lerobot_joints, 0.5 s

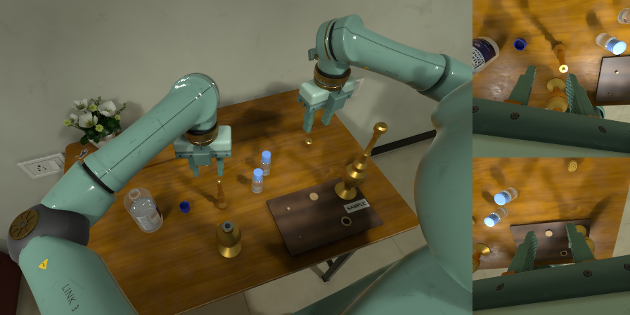R joints 94 35 -66 101 136 -139 113, 536 -166 201, 1 0 -100, 6 -100 0, 44. L joints 96 29 -75 99 128 -127 93, 532 114 166, 0 1 -100, -36 -93 0, 44. Torso joints 189. Camera 169 181 678, 57 -22 -79, -38 -92 -2
{"right_j1.pos": 93.6, "right_j2.pos": 34.7, "right_j3.pos": -65.8, "right_j4.pos": 101.2, "right_j5.pos": 136.2, "right_j6.pos": -139.1, "right_j7.pos": 113.0, "right_grip.pos": 40, "left_j1.pos": 95.6, "left_j2.pos": 28.5, "left_j3.pos": -75.0, "left_j4.pos": 98.9, "left_j5.pos": 127.9, "left_j6.pos": -127.1, "left_j7.pos": 92.5, "left_grip.pos": 40, "t1.pos": 189.0}

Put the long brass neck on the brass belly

{"right_j1.pos": 93.5, "right_j2.pos": 34.6, "right_j3.pos": -65.8, "right_j4.pos": 101.1, "right_j5.pos": 136.1, "right_j6.pos": -139.1, "right_j7.pos": 112.9, "right_grip.pos": 40, "left_j1.pos": 94.3, "left_j2.pos": 26.1, "left_j3.pos": -75.9, "left_j4.pos": 99.7, "left_j5.pos": 125.7, "left_j6.pos": -125.5, "left_j7.pos": 94.5, "left_grip.pos": 40, "t1.pos": 189.4}
